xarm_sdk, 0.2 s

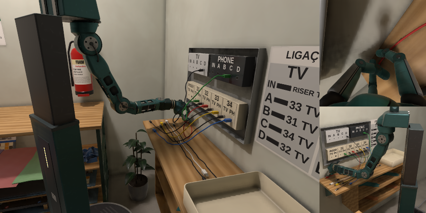R 630 -248 38, 55 -42 -72, -58 44 -69, 27, tips 0 30 107, 16 9 152, -16 9 152. Base. Camera -421 -826 493, 75 60 -30, 63 -78 1
arm.set_servo_cartesian([629.7, -248.3, 38.2, -136.2, 0.0, -127.1])
arm.set_gripper_position(158)
arm.move_thumb(0.0, 29.7, 106.6)
arm.move_index(15.7, 9.1, 152.0)
arm.move_middle(-15.8, 9.1, 151.9)
base.move(0.0, 0.0, 0.0)

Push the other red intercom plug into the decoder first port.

arm.set_servo_cartesian([624.1, -258.6, 25.1, -136.4, -0.2, -127.1])
arm.set_gripper_position(159)
arm.move_thumb(0.0, 29.7, 105.8)
arm.move_index(16.1, 8.8, 151.7)
arm.move_middle(-15.8, 9.0, 152.0)
base.move(-0.1, 0.0, 0.0)
